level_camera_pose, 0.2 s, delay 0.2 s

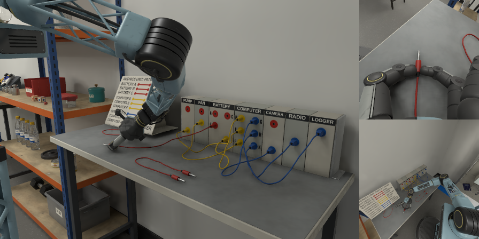R -294 401 1182, -71 64 30, 24 -17 95, 6, tips 0 -17 159, 30 121 161, 0 12 161, -30 123 159. Base. Camera 412, 0 24 97, 100 1 0
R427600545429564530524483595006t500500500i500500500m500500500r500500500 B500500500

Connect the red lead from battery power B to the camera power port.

R427599545429564530524482595000t500521486i500487509m500468475r500486511
